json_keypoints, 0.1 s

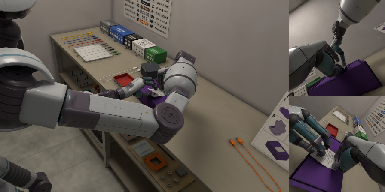R 810 -17 945, 0 -2 -100, 10 99 -2, 20, tips 24 37 154, 30 77 154, 6 79 154. L 722 -21 962, 87 -8 -50, -49 4 -87, 20, tips 21 -37 153, 30 -77 154, 6 -78 154. Base. Camera 11 -875 1697, 50 65 -57, 81 -58 6
{"right": {"points": [809.4, -14.7, 1064.9, 807.5, -37.0, 945.3, 811.6, 3.1, 944.6], "thumb": [23.9, 37.3, 153.5], "index": [29.9, 77.4, 154.4], "middle": [5.8, 78.6, 154.3]}, "left": {"points": [618.5, -11.6, 1021.6, 712.5, -20.1, 944.8, 732.2, -21.8, 979.5], "thumb": [21.3, -37.4, 152.6], "index": [30.5, -77.4, 154.0], "middle": [5.6, -78.0, 154.3]}, "base": [0.0, 0.0, 0.000]}

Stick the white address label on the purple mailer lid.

{"right": {"points": [810.1, -16.6, 1057.0, 808.5, -39.2, 937.3, 812.6, 2.8, 936.8], "thumb": [20.4, 36.0, 153.5], "index": [29.9, 78.6, 154.5], "middle": [6.3, 78.6, 154.3]}, "left": {"points": [595.5, -10.8, 1020.8, 686.5, -19.2, 939.1, 711.7, -21.4, 983.0], "thumb": [21.4, -30.5, 152.1], "index": [30.4, -80.2, 154.0], "middle": [5.6, -80.4, 154.3]}, "base": [-0.2, -0.1, 0.000]}
